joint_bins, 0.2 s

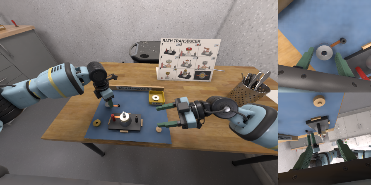R joints 82 56 -60 124 -70 43 -45, 421 -71 127, 0 91 -42, -100 0 0, 66. L joints 110 40 -83 97 81 -91 11, 542 203 45, 0 0 -100, -71 -71 0, 57. Torso joints 326. Base. Camera 220 5 477, 69 4 -72, 6 -100 0

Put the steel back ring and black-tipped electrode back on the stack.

128 128 128 128 128 128 128 153 124 127 127 126 125 131 127 132 128 128 128 128
